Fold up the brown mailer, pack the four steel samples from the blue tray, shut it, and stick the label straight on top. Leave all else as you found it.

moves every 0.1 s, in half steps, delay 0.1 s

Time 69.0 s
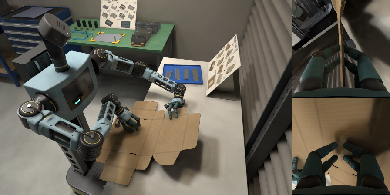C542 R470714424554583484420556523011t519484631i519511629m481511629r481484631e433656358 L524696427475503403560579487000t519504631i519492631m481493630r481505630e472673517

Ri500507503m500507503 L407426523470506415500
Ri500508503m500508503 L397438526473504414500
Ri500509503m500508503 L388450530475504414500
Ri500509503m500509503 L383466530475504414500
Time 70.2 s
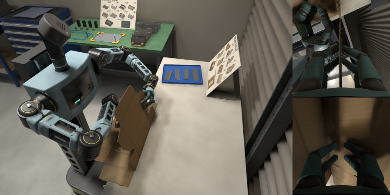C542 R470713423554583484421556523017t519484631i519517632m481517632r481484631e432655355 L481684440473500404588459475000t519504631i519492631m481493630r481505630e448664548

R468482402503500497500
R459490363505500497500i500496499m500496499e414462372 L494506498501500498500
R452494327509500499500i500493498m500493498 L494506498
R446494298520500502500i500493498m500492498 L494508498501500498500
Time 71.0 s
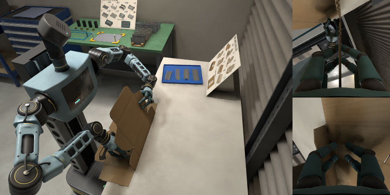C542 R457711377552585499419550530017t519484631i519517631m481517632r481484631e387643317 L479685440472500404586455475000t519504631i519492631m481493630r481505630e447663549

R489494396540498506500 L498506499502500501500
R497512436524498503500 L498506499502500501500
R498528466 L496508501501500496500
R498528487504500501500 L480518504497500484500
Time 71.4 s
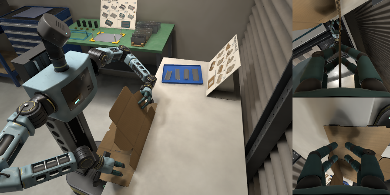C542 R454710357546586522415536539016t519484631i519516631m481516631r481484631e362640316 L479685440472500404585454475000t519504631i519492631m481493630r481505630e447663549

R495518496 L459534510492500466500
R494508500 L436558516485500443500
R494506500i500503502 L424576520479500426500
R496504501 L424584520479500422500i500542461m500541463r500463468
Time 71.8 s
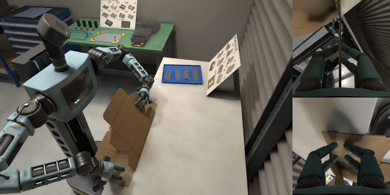C542 R453713356546586522415535540012t519484631i519512629m481516631r481484631e361640316 L472690442472500404573435479000t518504631i519493631m481493630r481505630e441665551

R495504503i500506503 L435580519481500429500
R495504503i500508503 L452564512487500448500i500540463r500463469
R493502502i500509503 L470544509493500468500
R493502502i500510503 L482528505498500487500t501465475i500537466r500464470
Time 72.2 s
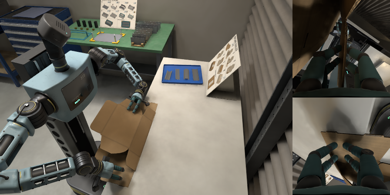C542 R453713356546586522415535539011t519484631i519511629m481516631r481484631e361640316 L463701445472499404542410489000t518508632i519496630m481492631r481504629e432671551

Ri500511504 L491516503
Ri500512504 L504494499507502517500
Ri500513504 L518472495513502538500i500535468
Ri500514504 L539444489521502565500
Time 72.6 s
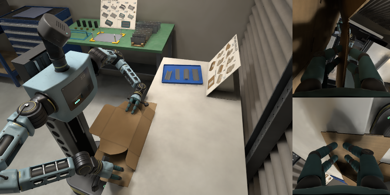C542 R452713356546586522415535539011t519484631i519511630m481516631r481484631e360640316 L462702445472499404540409489000t518508632i519497630m481492631r481504629e432670551

R497504501i500515504 L560428483526500584500
Ri500515504 L576424478529500595500i500537466
Ri500516504 L583430476529500599500
Ri500516504 L585444477529498599500
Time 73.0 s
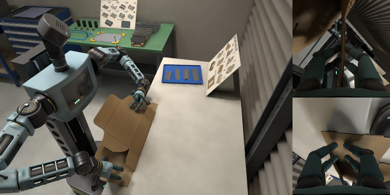C542 R452713356546586522415535539012t519484631i519513630m481516631r481484631e360640316 L469692443471500404570431479000t518507631i519495630m481492631r481504629e440665551

Ri500517504 L587456477529498599500
L588470475531498602500
Ri500518504 L589482476531498602500
L594494475531498600500
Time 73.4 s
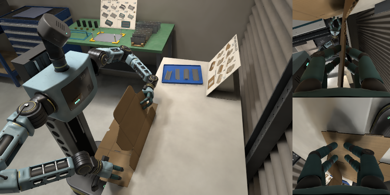C542 R452713356546586522415535539013t519484631i519513630m481516631r481484631e360640316 L485683438471500404595488472000t518507631i519495630m481492631r481504629e452665545

Ri500519504 L599504473530498598500
L608518471528498591500
Ri500520504 L615530469525498581500
L605540472521500567500
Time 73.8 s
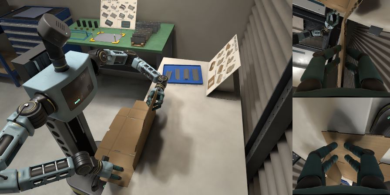C542 R452713356546586522415535539014t519484631i519514630m481516631r481484631e360640316 L499683434472499404590535473000t518507631i519495630m481492631r481504629e459668538

Ri500520504 L585542477517500554500i500539465m500542462r500464471
Ri500520504 L554526481512498535500
Li500540464
Ri500520504 L509504497505498506500
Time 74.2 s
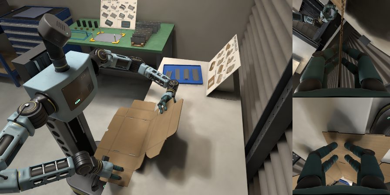C542 R452712356546586522415535539015t519484631i519515631m481516631r481484631e360640316 L514689430471499404573564477000t519506631i519494630m481493630r481505630e468673525

Ri500521504
hold
hold
Lt500482490i500524485m500525484r500479487
Ri500522504 Lt500501500i500501500m500499500r500499500
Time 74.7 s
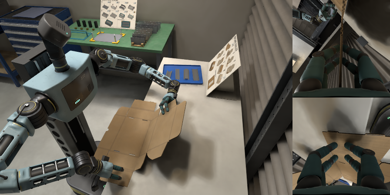C542 R452712356546586522415536539015t519484631i519515631m481516631r481484631e360640316 L515689430472500404572567479000t519506631i519493631m481492631r481506630e468673524

Lt500502500i500498500m500498500r500502500
Lt500504500i500496500m500496500r500504500
Lt500511500i500490500m500491500r500511500
Ri500522504 Lt500525499i500476499m500477499r500526500
Ri500523504 Lt500527500i500474500m500475500r500528501
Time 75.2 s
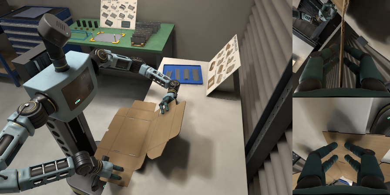C542 R452712356546586522415536539015t519484631i519515631m481516631r481484631e360640316 L515689430472500404572567479020t519519631i519483631m481482631r481516631e468673524

Lt500519500r500521500
Lt500508500i500490500
Lr500504500
hold
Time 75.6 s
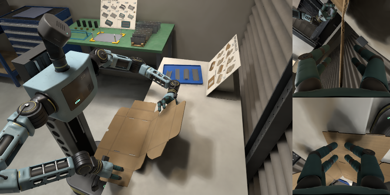C542 R452712356546586522415536539015t519484631i519515631m481516631r481484631e360640316 L515689430472500404572567479057t519537631i519464631m481463631r481537631e468673524

hold
Ri500524504
hold
hold
L498498499
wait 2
L500498513
L506498533499500497500
Ri500525504 L515498557
L521500578499500496500
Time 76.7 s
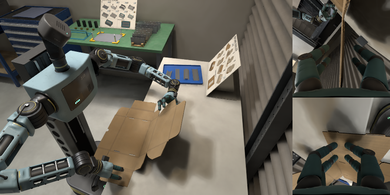C542 R452712356546586522415536539015t519484631i519515631m481516631r481484631e360640316 L516689434472500404572566479058t519537631i519463631m481463631r481537631e468672526

L524498583499500496500
L521500578
R495498503 L518498569499502497500
R494480505 L516498562
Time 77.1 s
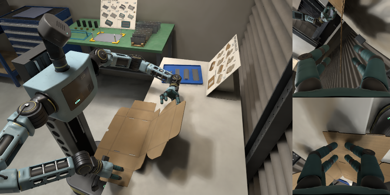C542 R452712356546586522415536539016t519484631i519516631m481516631r481484631e360640316 L520689447472501404573565479058t519537631i519463631m481463631r481537631e467670529

R495464503 L514498557
R497454503i500518502 L512498554
R499458502i500499500 L509498545
R497472501i500483498
